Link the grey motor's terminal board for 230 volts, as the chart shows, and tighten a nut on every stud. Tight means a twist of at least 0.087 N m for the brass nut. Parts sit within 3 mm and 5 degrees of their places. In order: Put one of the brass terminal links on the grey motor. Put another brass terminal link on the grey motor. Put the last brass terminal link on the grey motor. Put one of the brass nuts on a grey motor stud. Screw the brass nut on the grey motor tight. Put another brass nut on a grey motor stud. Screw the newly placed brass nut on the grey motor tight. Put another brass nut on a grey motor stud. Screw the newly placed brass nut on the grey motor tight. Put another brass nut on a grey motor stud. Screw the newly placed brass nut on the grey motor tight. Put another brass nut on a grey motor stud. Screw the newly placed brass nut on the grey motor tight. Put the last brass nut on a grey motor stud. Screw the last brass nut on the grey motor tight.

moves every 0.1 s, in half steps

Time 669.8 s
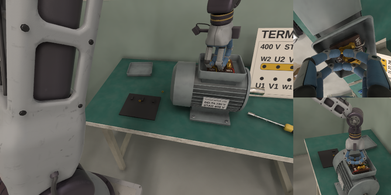C542 R558576371517598499561490578005t519489630i518510631m482507630r482495630e486477309

hold
hold
hold
R500502500500504500500
R499502497501514498500
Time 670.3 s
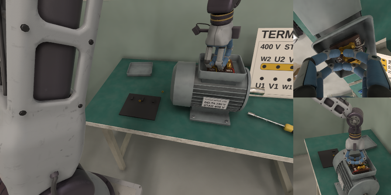C542 R558576371517598499562490578005t519489630i518510631m482507630r482495629e486478310

R497502496501524498500
R496502495502532496500
R495502497503536495500
R495502497505536496500
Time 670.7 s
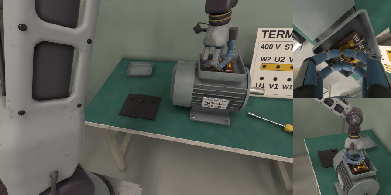C542 R558576370519598497577487562005t519489630i518510631m482507630r482495629e485477310

R495502497505536496500
R495502497504536493500
R494502499501536494500
R494502499500538496500
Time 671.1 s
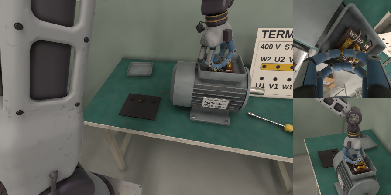C542 R556576369522597494590482539005t519490630i518510631m482507630r482495629e484477310

R494502499501538498500
R496504500501538498500
R496502500500538500500
R496502500500536500500
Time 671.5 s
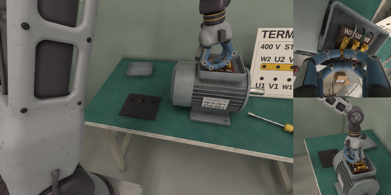C542 R555576369520597488597481512005t519490630i518510631m482507630r482495629e484478311

R495502502498536499500
R495502502498538499500
R495504502500538500500
R496504500500538500500t500503499i500492495
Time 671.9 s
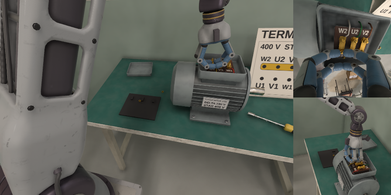C542 R554576369517597483597481485005t519490630i518510631m482507630r482495629e485479314

R496504503500538500500
R496504503499538502500
R496504503499536502500
R496504503500536500500
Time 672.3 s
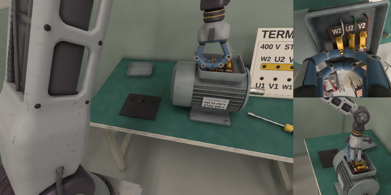C542 R553576369511597479589481459005t519489630i518510631m482507630r482495629e487481316

R498504504501538503500
R498504504503536506500
R498504504506536510500
R498504504509534512500
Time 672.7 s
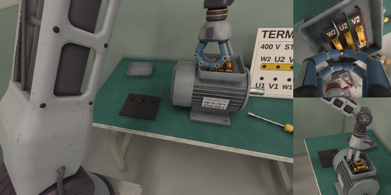C542 R552576370502598480575486436005t519489630i518510631m482507630r482495629e490482317

R499504502511534513500
R501504503514534512500
R498504504511534508500
R497502505508536506500
